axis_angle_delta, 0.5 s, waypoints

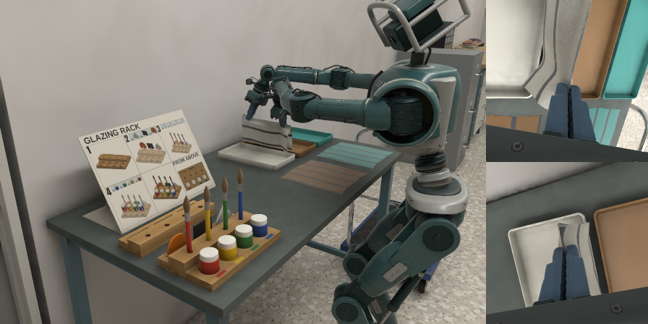R 675 -302 155, 37 7 -93, -26 -95 -17, 2. L 506 -250 156, 8 -53 -85, -23 -84 50, 2. Base. Camera 50 1388 614, 34 -87 -35, -93 -36 -1

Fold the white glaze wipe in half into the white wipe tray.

right position: 0.2 0.6 -0.6; rotation: -0.74 0.68 -0.01 1.3; gripper: 0.0
left position: 0.2 0.7 -0.6; rotation: 0.17 0.88 -0.45 6.8; gripper: 0.0
base: 0.0 0.0 0.0
